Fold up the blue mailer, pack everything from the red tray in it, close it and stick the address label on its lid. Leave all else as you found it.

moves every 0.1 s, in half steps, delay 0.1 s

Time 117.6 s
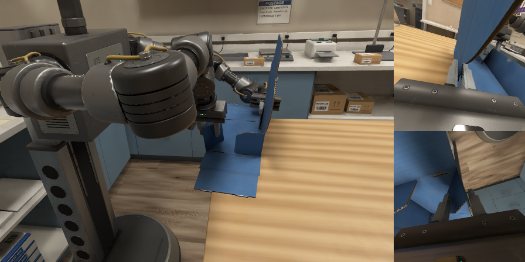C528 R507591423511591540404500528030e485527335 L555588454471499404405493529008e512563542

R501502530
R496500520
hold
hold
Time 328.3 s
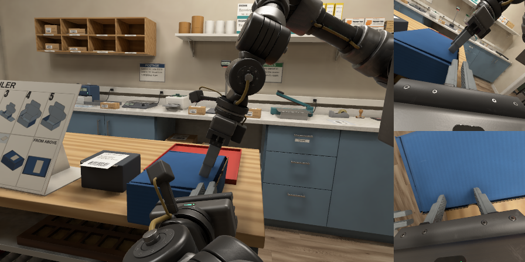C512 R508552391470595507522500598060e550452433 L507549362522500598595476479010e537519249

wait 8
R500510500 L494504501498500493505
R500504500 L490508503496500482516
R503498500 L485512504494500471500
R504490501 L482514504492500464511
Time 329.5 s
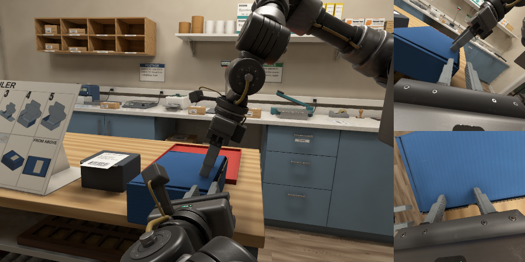C512 R508552391470595507522500598060e550452433 L506550362522500598593468479026e537520250

R506484499 L482516504491500459500
R506480499 L484518505489500457511
R508482499 L484518505489500457500
R510482497 L481518506489500457511
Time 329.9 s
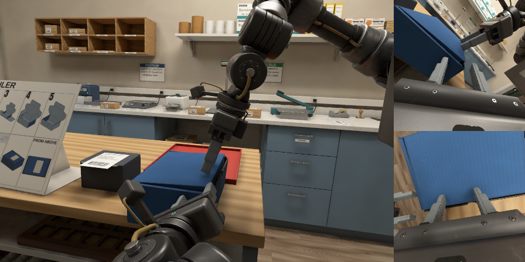C512 R509549391470595507522500598060e551450433 L503553363522500598580443482048e536523253

R511484495500500503500 L481516506491500459500
R512486497 L482516504491500459510
R514486498 L482518504491500459500
R517486497e509482494 L482520504489500457511
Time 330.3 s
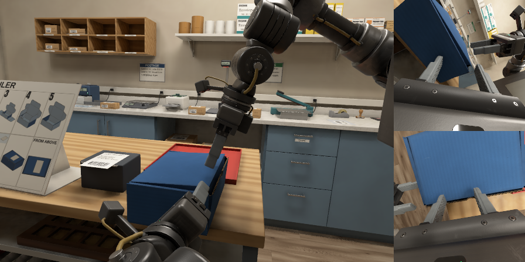C512 R511546390469595507522500598060e552448434 L499557363522500598561422486069e535526256

R515486496502500501500 L481518506489498457500
R515488496 L482516507489498457511
R514486498500500503500 L482516507491500459500
R514486498 L482518507491500459511
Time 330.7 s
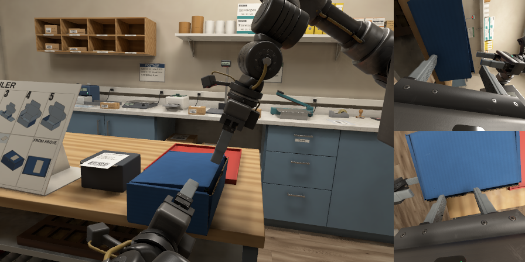C512 R514544389468595507522500598060e554444432 L495560364522500598536407492091e534529260

R514488498 L482518507491500459500
R514488498 L482516504490500460505
R512490497 L485514504492500467500
R510492497502500501500 L489510502493500475500
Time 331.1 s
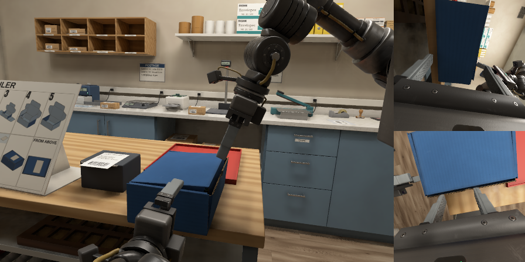C512 R517541389467594507522500598060e555442433 L492564365522500598509400498108e533532264

R506496499 L496506502498500486500
hold
hold
hold
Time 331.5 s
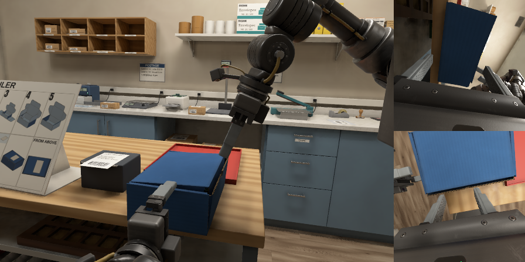C512 R517540389467594508522499598060e555441432 L491564366522499598500400499108e532533267

L500500510
L500500520500502500496
L503498527500504500500
L502500524
L503500517
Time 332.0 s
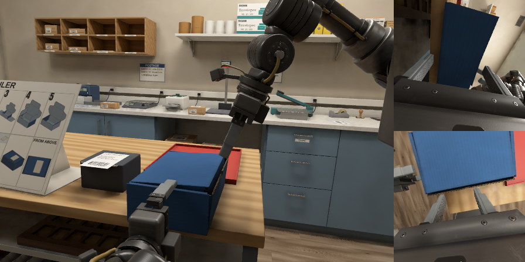C512 R517540389467594508522499598060e555441432 L491564369523499597500400499104e531533269

hold
hold
hold
hold
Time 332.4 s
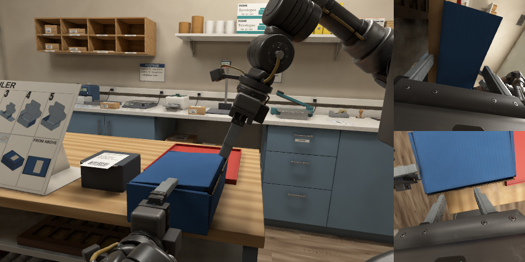C512 R517540389467594508522499598060e555441432 L491565371524499597500400499104e531533270

hold
hold
L500498500500502500470
hold
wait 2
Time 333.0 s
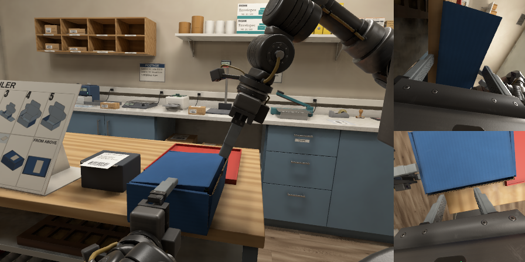C512 R517540389467594508522499598060e555441432 L491564371524499597500400499101e530533271

hold
hold
hold
hold
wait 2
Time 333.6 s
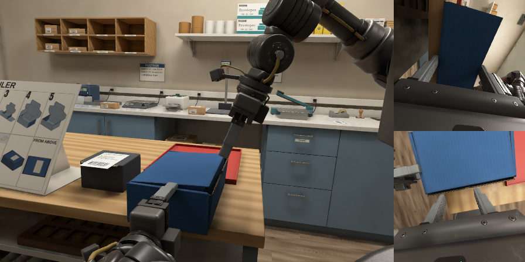C512 R517540389467594508522499598060e555441432 L491564371525500597500400500085e530533271

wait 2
L499492502499500494500
L496488502497500488500
L492480504494500481500
L489478505493498475500
L488474503494498471500
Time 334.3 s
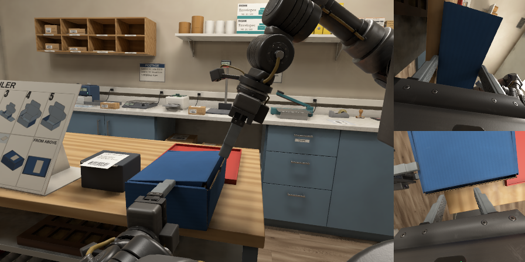C512 R517540389467594508522499598060e555441432 L490563371525500597493400502085e530532271

L485474504494498471500
L482476504494498471500
L482476504494498471500
L482478504494498471500
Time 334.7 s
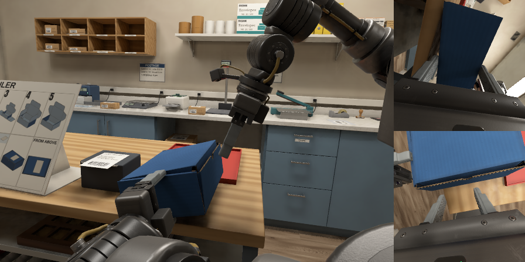C512 R517540389467594508522499598060e555441432 L487558372524501597475404507085e529530272

L482480504496498472500
L479482505497498470500
L478482506497498470500
L478482506496500472500
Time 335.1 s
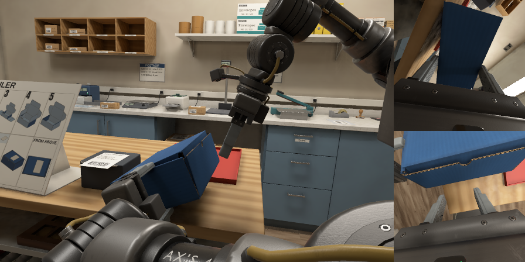C512 R517540389467594508522499598060e555441432 L484555372524500597456411511085e527529274

L480482507496500472500
L484486505498500476500
L489490505499500482500
L493494502
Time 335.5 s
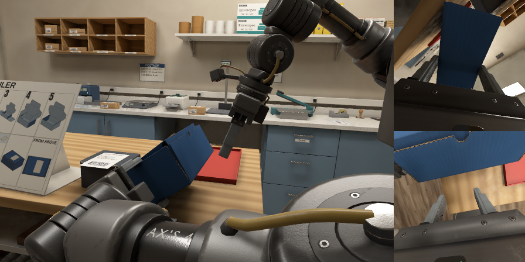C512 R517540389467594508522499598060e555441432 L480552373524500597441421515085e525527278

L499496502
L502498501504500498500
hold
hold
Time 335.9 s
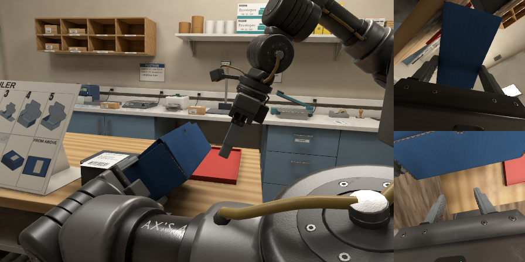C512 R517540389467594508522499598060e555441432 L479552374524500597438423515085e524527280

L506498499504500505500
L511500498506500512500
L518506496509500519500
L520508493511500523500
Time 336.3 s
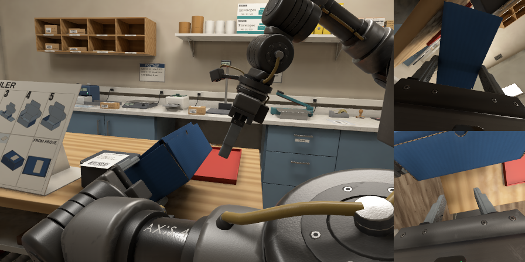C512 R517540389467594508522499598060e555441432 L480552374524500597440421515085e525527279

L523510492511502525500
L522512494510502527500
L521512495510500527500
L521514495510500527500
